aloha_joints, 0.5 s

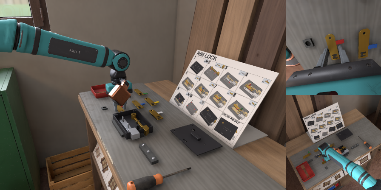R joints -10 8 102 0 70 98, 709 118 32, 0 0 -100, 100 4 0, 33. Camera 464 -708 478, 37 84 -41, 92 -40 0
[-0.181, 0.135, 1.783, -0.001, 1.221, 1.715, 0.30]

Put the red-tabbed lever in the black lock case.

[-0.182, 0.136, 1.783, -0.002, 1.222, 1.717, 0.27]
